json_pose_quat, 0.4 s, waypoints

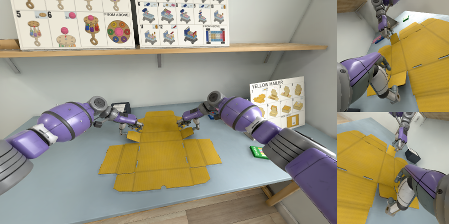R 631 -158 40, 2 6 -100, 26 96 6, 32, tips 15 13 108, 16 78 108, 6 43 74, -10 40 66. L 632 138 40, 2 -6 -100, -26 96 -6, 32, tips 15 -14 108, 16 -78 107, 6 -43 74, -10 -40 66. Base. Head -6 35. Camera 191 -9 479, 81 -8 -58, -10 -100 0
{"right": {"position": [0.631, -0.158, 0.040], "rotation": [0.006, 0.134, 0.991, 0.030], "gripper": 0.032, "thumb": [0.015, 0.013, 0.108], "index": [0.016, 0.078, 0.108], "middle": [0.006, 0.043, 0.074], "ring": [-0.010, 0.040, 0.066]}, "left": {"position": [0.632, 0.138, 0.040], "rotation": [0.007, -0.131, 0.991, -0.031], "gripper": 0.032, "thumb": [0.015, -0.014, 0.108], "index": [0.016, -0.078, 0.107], "middle": [0.006, -0.043, 0.074], "ring": [-0.010, -0.040, 0.066]}, "base": [0.000, 0.000, 0.000], "head": [-0.098, 0.619]}

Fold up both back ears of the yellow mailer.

{"right": {"position": [0.631, -0.103, 0.061], "rotation": [0.004, 0.133, 0.990, 0.035], "gripper": 0.024, "thumb": [0.018, 0.021, 0.104], "index": [0.016, 0.079, 0.108], "middle": [0.006, 0.043, 0.073], "ring": [-0.010, 0.041, 0.066]}, "left": {"position": [0.631, 0.082, 0.061], "rotation": [0.004, -0.130, 0.991, -0.035], "gripper": 0.024, "thumb": [0.018, -0.021, 0.104], "middle": [0.006, -0.043, 0.075]}}
